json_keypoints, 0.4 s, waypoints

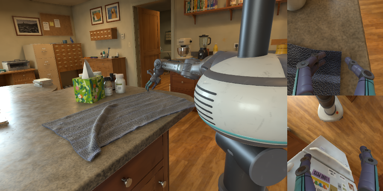R 270 55 1098, 0 0 -100, 0 100 0, 83, tips 0 -50 96, 8 49 97, -8 49 97. L -123 685 935, -34 36 -87, 81 58 -8, 35, tips 0 23 96, 8 -22 96, -8 -23 97. Camera -282 -329 1197, 11 95 -28, 99 -13 -5
{"right": {"points": [269.9, 55.1, 1218.3, 270.0, 3.5, 1098.3, 269.9, 106.7, 1098.4], "thumb": [0.0, -49.8, 96.1], "index": [7.6, 49.0, 96.9], "middle": [-7.6, 49.0, 96.9]}, "left": {"points": [-82.5, 642.1, 1039.8, -101.2, 700.7, 933.2, -145.3, 668.9, 937.4], "thumb": [0.0, 23.4, 96.0], "index": [7.6, -22.3, 96.4], "middle": [-7.6, -22.5, 96.7]}}

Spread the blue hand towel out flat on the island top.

{"right": {"points": [269.6, 54.9, 1218.4, 269.8, 3.3, 1098.4, 269.7, 106.5, 1098.4]}, "left": {"points": [-82.9, 642.0, 1027.8, -101.7, 700.3, 921.1, -145.8, 668.5, 925.4], "thumb": [0.0, 23.7, 96.1], "index": [7.6, -22.3, 96.5], "middle": [-7.6, -22.5, 96.8]}}
